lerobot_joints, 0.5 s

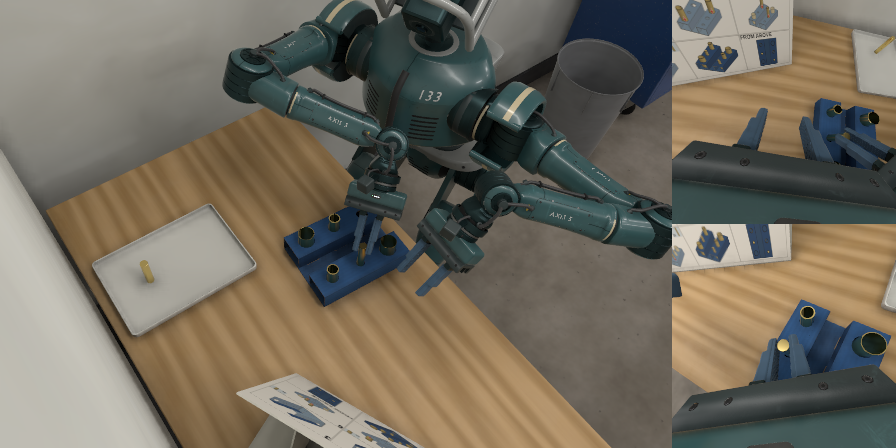R joints 107 1 -97 115 60 -82 -81, 390 114 102, 64 23 -74, 35 -94 1, 15. L joints 105 79 -82 135 81 -70 -141, 427 248 173, 64 -23 -74, -34 -94 0, 46. Torso joints 254. Base. Camera 959 443 1099, -47 -33 -82, -62 78 4
{"right_j1.pos": 107.3, "right_j2.pos": 0.7, "right_j3.pos": -97.0, "right_j4.pos": 114.7, "right_j5.pos": 60.3, "right_j6.pos": -81.5, "right_j7.pos": -80.8, "right_grip.pos": 14, "left_j1.pos": 104.6, "left_j2.pos": 79.4, "left_j3.pos": -82.4, "left_j4.pos": 134.8, "left_j5.pos": 81.5, "left_j6.pos": -69.8, "left_j7.pos": -140.5, "left_grip.pos": 42, "t1.pos": 254.4, "forward.pos": 0.0, "left.pos": 0.0, "turn_left.pos": 0.0}

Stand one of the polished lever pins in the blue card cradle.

{"right_j1.pos": 106.2, "right_j2.pos": 0.3, "right_j3.pos": -98.5, "right_j4.pos": 114.8, "right_j5.pos": 58.5, "right_j6.pos": -81.1, "right_j7.pos": -79.8, "right_grip.pos": 8, "left_j1.pos": 104.6, "left_j2.pos": 79.4, "left_j3.pos": -82.4, "left_j4.pos": 134.8, "left_j5.pos": 81.4, "left_j6.pos": -69.8, "left_j7.pos": -140.5, "left_grip.pos": 42, "t1.pos": 254.4, "forward.pos": 0.0, "left.pos": -0.3, "turn_left.pos": 0.0}
